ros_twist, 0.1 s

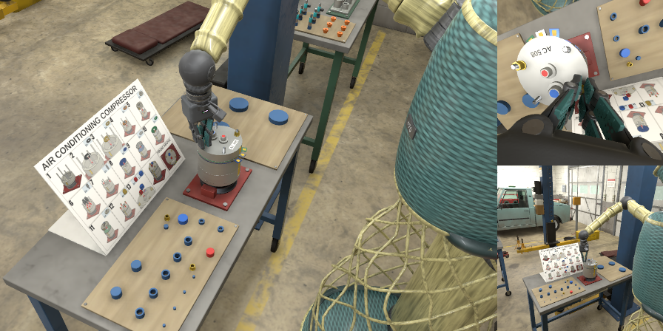R 676 -163 196, -4 -6 -100, 82 57 -7, 8. Camera 567 762 991, -2 -72 -69, -100 -4 7

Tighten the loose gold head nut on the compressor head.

twist: {linear: {x: -0.003, y: -0.008, z: -0.001}, angular: {x: -0.01, y: -0.16, z: -1.95}}
gripper: {position: 0.000}
